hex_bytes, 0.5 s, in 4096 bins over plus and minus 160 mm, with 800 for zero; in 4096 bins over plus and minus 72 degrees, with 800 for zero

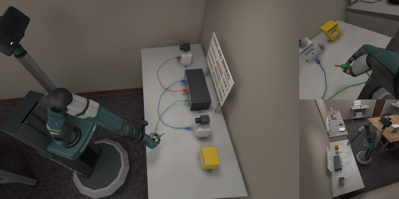R -17 1046 400, 48 67 57, 40 41 -82, 2, tips 16 35 124, 16 58 125, 6 45 63. Base. Camera 2024, -5 84 54, 100 6 0

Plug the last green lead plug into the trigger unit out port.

A22D2F95679D9929A4FF7800800800800800800800800800800800800
